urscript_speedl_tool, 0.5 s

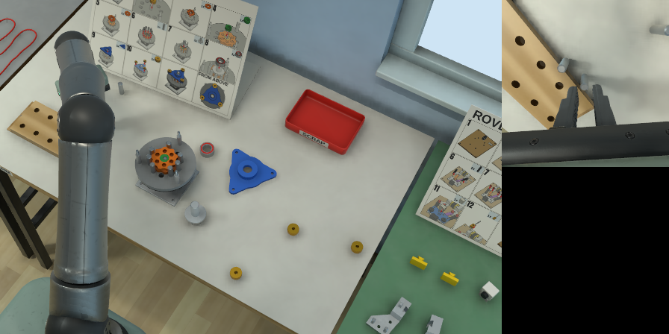R -339 1411 1001, 0 100 0, 87 0 50, 18. Base. Camera 2303, 3 86 52, 100 -3 0

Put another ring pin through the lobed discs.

speedl(in_tool([-0.002, -0.003, 0.034, 0.00, 0.00, 0.00]), a=5)
rq_move(196)
set_base([0.000, 0.000, 0.000])
